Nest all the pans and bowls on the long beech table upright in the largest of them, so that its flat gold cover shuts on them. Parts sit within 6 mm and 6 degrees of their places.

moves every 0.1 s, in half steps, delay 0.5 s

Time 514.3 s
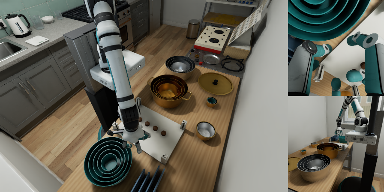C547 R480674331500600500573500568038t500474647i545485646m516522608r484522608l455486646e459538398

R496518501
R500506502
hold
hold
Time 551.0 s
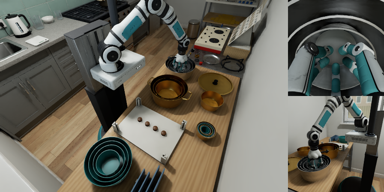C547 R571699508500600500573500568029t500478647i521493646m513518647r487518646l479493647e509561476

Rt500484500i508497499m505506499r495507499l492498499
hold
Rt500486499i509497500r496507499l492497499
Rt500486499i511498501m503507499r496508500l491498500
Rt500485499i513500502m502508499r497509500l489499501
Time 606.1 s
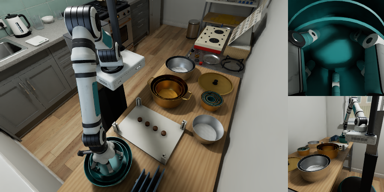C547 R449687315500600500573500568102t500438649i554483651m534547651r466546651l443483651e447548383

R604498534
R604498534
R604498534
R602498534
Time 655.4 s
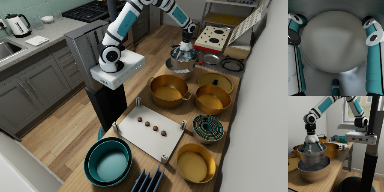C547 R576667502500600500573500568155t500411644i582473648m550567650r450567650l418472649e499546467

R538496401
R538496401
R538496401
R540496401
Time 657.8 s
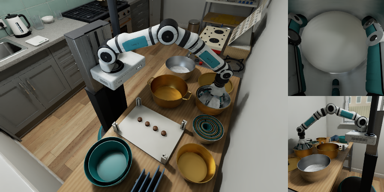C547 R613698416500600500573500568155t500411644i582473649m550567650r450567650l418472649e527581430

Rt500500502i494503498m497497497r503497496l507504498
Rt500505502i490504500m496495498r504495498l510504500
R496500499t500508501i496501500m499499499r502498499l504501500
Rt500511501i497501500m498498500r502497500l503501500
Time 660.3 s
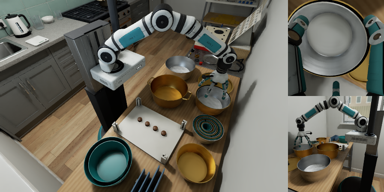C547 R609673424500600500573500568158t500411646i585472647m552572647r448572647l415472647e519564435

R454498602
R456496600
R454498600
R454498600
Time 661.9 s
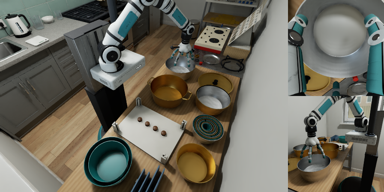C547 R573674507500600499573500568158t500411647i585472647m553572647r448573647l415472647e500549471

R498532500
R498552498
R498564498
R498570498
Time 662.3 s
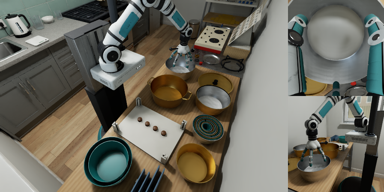C547 R573678510500600500573500568158t500411647i585472647m553572647r448573647l415472647e502551473

R498570500
R496564499
R496552499
R498536498
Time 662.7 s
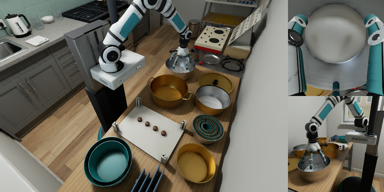C547 R573684510500600500573500568158t500411647i585472647m553572647r448573647l415472647e504554474

R498522498
hold
R498500500
hold
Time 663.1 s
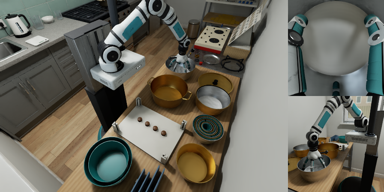C547 R573700509500600500573500568158t500411647i585472647m553572647r448573647l415472647e510563477

R498498500500502500500
hold
hold
Rt500498499i501500499m501502499r499501499l499499499
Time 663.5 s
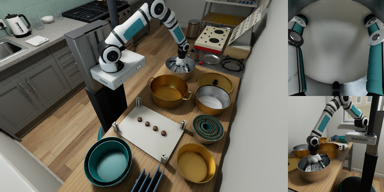C547 R573706509500600500573500568158t500411647i585472647m553572647r448573647l415472647e512566478

Rt500495497i505499497m503504497r497504497l495498497
Rt500491495i508497495m505507495r495507495l492497495
Rt500490494i510496494m506509494r493509494l490497494
Rt500489493i511496492m507510492r493509492l489497492
Rt500489492i511496492m507510492r493510492l489496492
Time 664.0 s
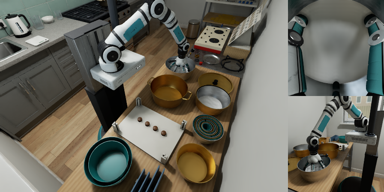C547 R573706509500600500574500568158t500411647i585472647m553572647r448573647l415472647e512566478

Rt500486489i515496489m510514488r490514488l485495489
Rt500480484i521494485m514519484r486519484l478493485
Rt500477481i526492481m517523479r483523479l474492481
Rt500474479i528491478m519525476r481525476l471491477
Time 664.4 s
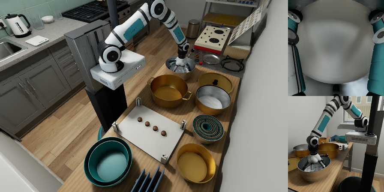C547 R573706509500600500574500568158t500401641i593469642m557579642r443579642l407469642e512566478

Rt500472477i531491474m521528471r479528471l469490473
Rt500486491i527492479m517523477r483522478l474492479
Rt500489493r483523477l473492477
Rt500484491i528492476l472492476
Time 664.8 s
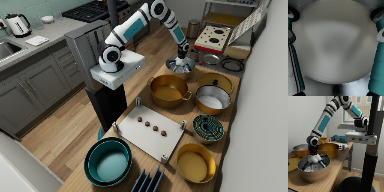C547 R573706509500600500574500568158t500399637i594469640m557579641r442580641l406469640e512566478

Rr483522478l472490476
R498502500t500483491l472490475
Rt500482490
hold
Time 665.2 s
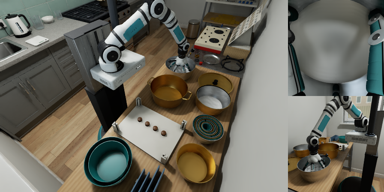C547 R573705510500600500574500568158t500399635i593469644m557579644r443579644l407470644e512566478

hold
hold
hold
R496492499
R496482499
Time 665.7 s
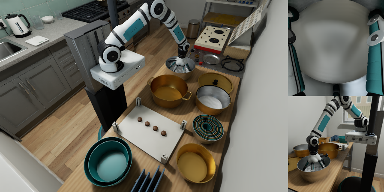C547 R573705509499600500574501568158t500399637i593469644m557579645r443579644l407470644e512566478

R498466500
R498456498
R498454498
R498464500
R498480500
R498492500
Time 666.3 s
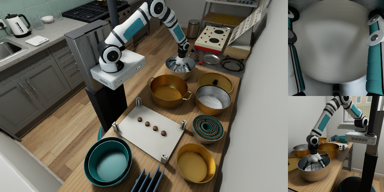C547 R572703510500600500574501568158t500399638i593469644m557579645r443579644l407469644e512565478

hold
hold
R498474500
R498446500
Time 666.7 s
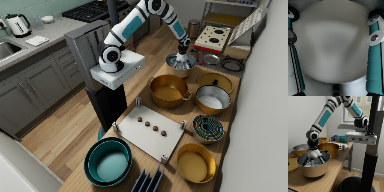C547 R573696509500600500574500568158t500399638i593469644m557579645r443579644l407469644e509560476

R496418497
R491406491
R481410467
R469428438
R458458417
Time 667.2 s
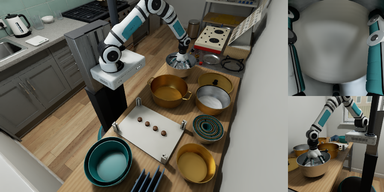C547 R573694509500600500574500568158t500399638i593469644m557579645r443579644l407469644e508559476

R452482405
R450494403500500500500
R451496401
R451498401
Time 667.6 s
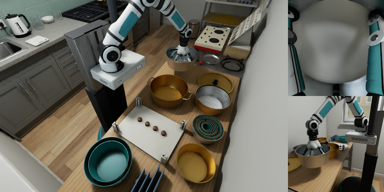C547 R571676506500600500574500568158t500399638i593470644m557579645r443580644l407470644e500548471

R451496401
R450496403
R448496403
R449498401
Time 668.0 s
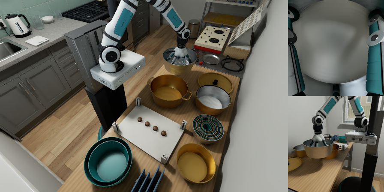C547 R562671487501600501573499568158t500399638i593470644m557579645r443580644l407469644e491539460

R450502403
R455522412
R463548425
R477576454
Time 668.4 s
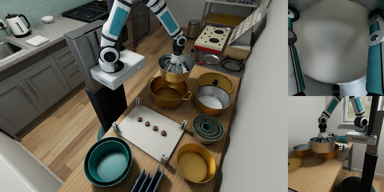C547 R552671466501600501573499568158t500399638i593470644m557579645r443580644l407469644e484533451

R489594480
R497592495
R498578498
R498554500
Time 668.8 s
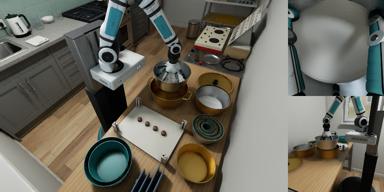C547 R542674445501600501573499568158t500399638i593470644m557579645r443580644l407469644e479531444

R496536499
R496524501
R498518500
R498508500
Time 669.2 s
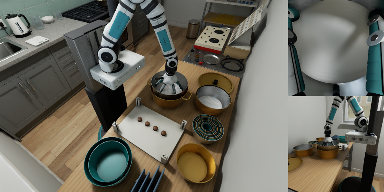C547 R539693439500600501573500568158t500399638i593470644m557579645r443580644l407469644e494538441

hold
hold
R498500500t500489492i526492479m515520481l475492479
Rt500492494i522494483m513517484r486518483l479493483
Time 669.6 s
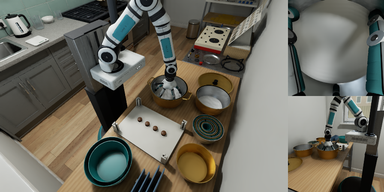C547 R539703439500600500573500568158t500399638i593470644m557579645r443580644l407469644e502545440

Rt500498501i512497492m507509493r492509492l489497492
Rt500506507i500500499m500499499r500499500l501500500
Rt500511509i493502502m496494501r504493503l507502502
Ri493502503m496494502r505493504l507503502
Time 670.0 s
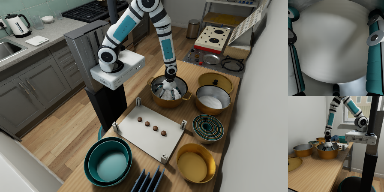C547 R539704439499600500573500568158t500399638i593469644m557579645r443580644l407469644e504546440

Ri494502503r504494503
hold
hold
R496466499t500502500i498501500m499498500r501498500l502500500
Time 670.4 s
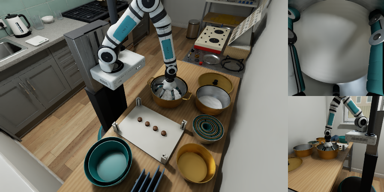C547 R539704438499600500573501568158t500400640i593470644m557579645r442580643l407470644e504546440

R498432500t500505500i495502500m497495500r503495500l505501500
R498406500t500508500i492503500m495493500r505493500l508502500
R496398497t500510500i490503500m494492500r506492500l509503500
R494394485t500510500i490503500m494492500r506492500l510503500
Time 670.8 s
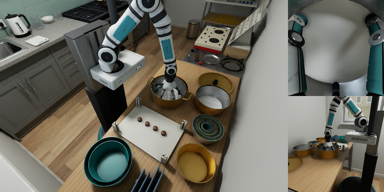C547 R539704439500600500573500568158t500410646i586472646m553573646r447573646l414473647e504546440

R491402464t500508500i496501500m497497500r503496500l504501500
R486432433i496501500m497497500r503496500l504501500
R480464406t500498501i495501501m497496501r503496501l505502501
R476488393t500508502i478507501m486481501r514481501l522508501
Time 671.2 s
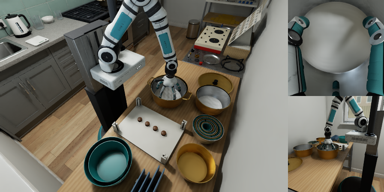C547 R539692439500600500573499568153t500415647i581474647m550568647r450568647l419474647e493538441

R470498392t500498500i499500500m500499500r501499500l501501500
R460500395t500501499i503499499m502503499l497499499
R449500399
R438500407
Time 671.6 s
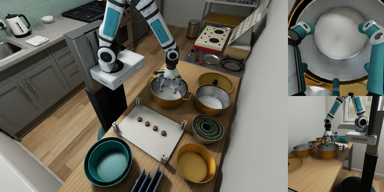C547 R538673431501600500573499568134t500426647i573477647m545562647r455561647l427476647e476529439

R429500412
R422500417
R417500420
R415500422
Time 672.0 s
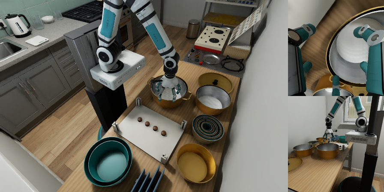C547 R532671408500600501573499568124t500427647i565479648m540555648r460555648l435479648e472529432

R415500422
R417502422
R417502422
R417502422
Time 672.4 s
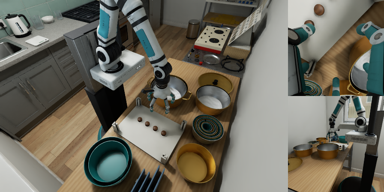C547 R518671389500600501573499568129t500427647i569477647m542559647r457558647l431478647e467528426

R417500420
R420500419
R420502419
R422502419
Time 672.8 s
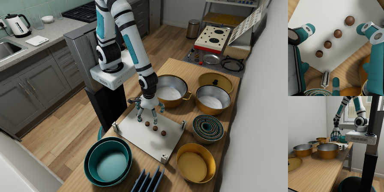C547 R500671372501600501573499568129t500427647i569477647m542559647r457559647l431478647e462528421

R422500419
R424500417
R424500417
R424502417
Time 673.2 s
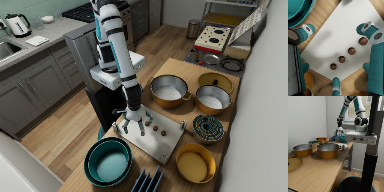C547 R483671355501600501573499568129t500427647i569477647m542559647r457559647l431478647e458530414

R426504420
R438516432
R451530448
R472536471
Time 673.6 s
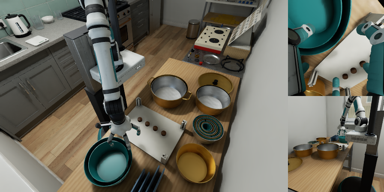C547 R467671337501600501573499568129t500427647i569477647m542559647r457559647l431478647e453534404

R489530490
R500516500
hold
hold
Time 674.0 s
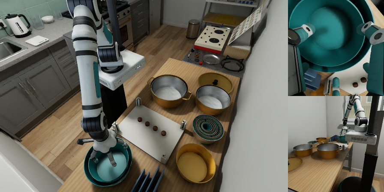C547 R452673320500600501573499568129t500427647i569477647m542559647r457559647l431478647e448540393

hold
hold
hold
R501498504
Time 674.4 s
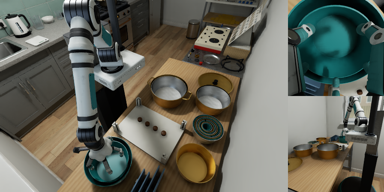C547 R448679315500600501573499568129t500427647i569477647m542559647r457559647l431478647e446544387

hold
R501498504
hold
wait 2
R500520502
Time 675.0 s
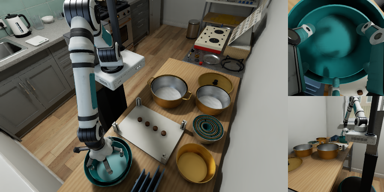C547 R448679316500600501573500568129t500427647i569477647m542559647r457559647l431478647e447544387

R500546502
R502564500
R502568500498500500500
R502556502
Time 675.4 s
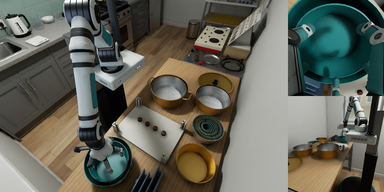C547 R448679316500600501573500568129t500427647i569477647m542559647r457559647l431478647e447544387

R500538502
R500516502
hold
hold
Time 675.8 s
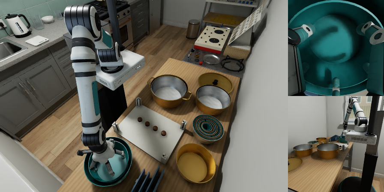C547 R449690316500600501573499568129t500427647i569477647m542559647r457559647l431478647e447549382

hold
Ri501500500m501500500l499500500
Rt500493499i508498499m505506499r495506499l493498499
Rt500478495i522493495m514518495r486519495l478493495
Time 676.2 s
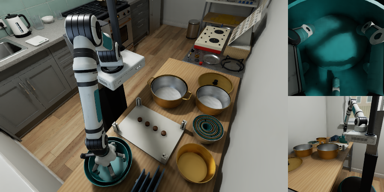C547 R449697316500600500573500568129t500427647i569477647m542559647r457559647l431478647e447554377

Rt500466487i535489487m521529487r478530487l465488487
Rt500464482i535488483m522530483r478530483l464488483
Rt500467483i534489482r479530482
Rt500467483i535489481m522530481l465489481
R498502502t500463478i540487475m525536474r475536474l459488474
Rt500460474i545486469m528540468r472541468l454486468
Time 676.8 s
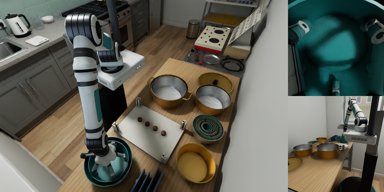C547 R449697316500600500573500568148t500417645i578475646m548566646r452566646l422475646e447553377

Rt500458472i549484462m531544461r469545461l449485461
Rt500456470i553483454m533548453r466548453l445483453
Rt500468482i546486465m529544462r470545463l451487464
Rt500479490i542489471m526542468r473543469l457490471
Rt500471485r473543468
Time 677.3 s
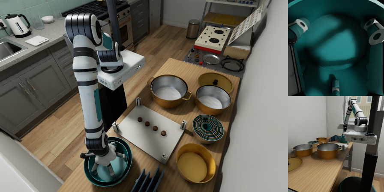C547 R449697316500600500573500568148t500416644i579474648m549565648r452565648l422474648e447553378

Rt500467483i542488470l456489470
Rt500467482i542486469r473540468l455486467
Rt500466482m527539468
Rr472540467
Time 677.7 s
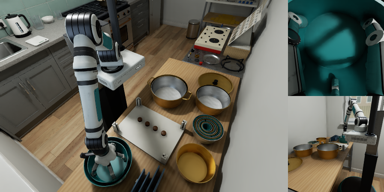C547 R449696316500600500573500568147t500412643i580472649m549562651r452562650l422471649e447553378

Rt500466481i543486468
hold
hold
R501496504
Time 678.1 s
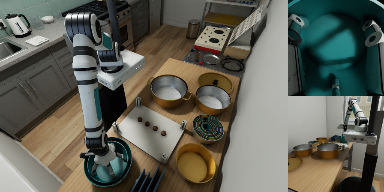C547 R449696315500600499573501568148t500414645i580474650m549564651r452564651l422474651e447553378

R501484504
R500470502
R498464502
R500472502
R500488502
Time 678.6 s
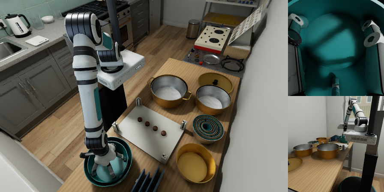C547 R449696316500600499573500568148t500413644i580473650m548564651r452563652l422473651e447553378

hold
hold
R500474502
R500448502
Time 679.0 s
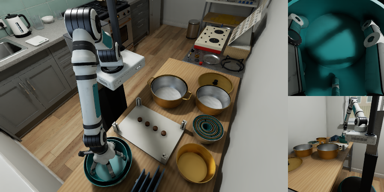C547 R449690316500600500573500568148t500413644i580473650m548564651r452563652l422473651e447550381

R500420502
R505404507
R523404522
R542418539
